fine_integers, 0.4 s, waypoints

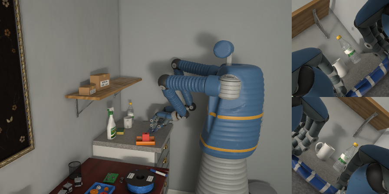R 554 -440 921, 52 -7 -85, 85 6 52, 0, tips 26 67 196, 37 89 200, 7 84 198, -22 82 194. L 578 -256 925, 51 -7 -85, -81 28 -51, 0, tips 27 -69 195, 36 -89 199, 8 -86 197, -22 -86 193. Camera 128 1709 1637, 26 -94 -21, -96 -27 0
55420,-44004,92099,18403,19159,4450,0,2647,6675,19562,3692,8881,20023,697,8411,19845,-2214,8176,19359,57763,-25630,92484,-15948,21814,-5292,0,2662,-6904,19453,3643,-8902,19905,758,-8580,19725,-2171,-8604,19344

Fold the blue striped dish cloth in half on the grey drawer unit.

53412,-43853,90558,18094,18933,4826,0,2951,8406,18939,3602,7273,19407,784,7961,19600,-2216,8172,19361,55817,-25346,90978,-15714,21459,-5591,0,2886,-8366,18870,3637,-7775,19519,778,-8297,19603,-2172,-8598,19346
